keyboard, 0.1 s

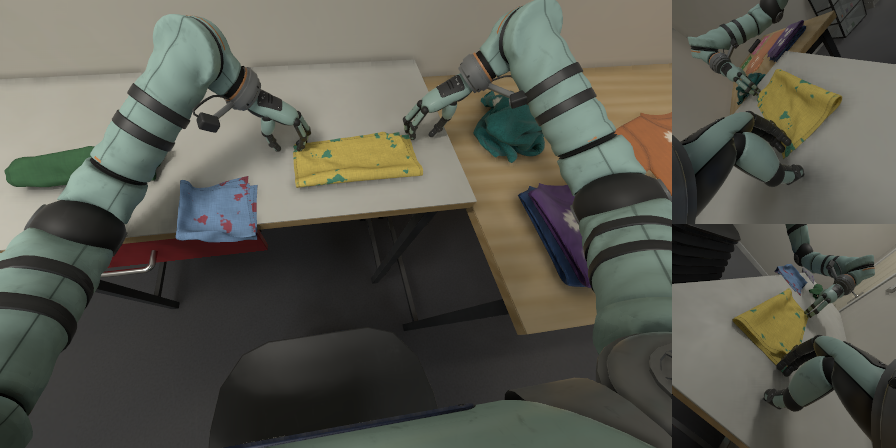R 196 379 401, -3 100 -1, -99 -3 -13, 30, tips 13 18 104, 17 60 105, 4 61 105. L -83 379 357, 2 100 0, -99 2 -13, 30, tips 12 -19 104, 18 -61 105, 3 -61 105. Base. Head -8 50. Camera 1244, 3 90 44, 100 -3 0

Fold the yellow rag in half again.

R> r8 L> a1 r7 s1
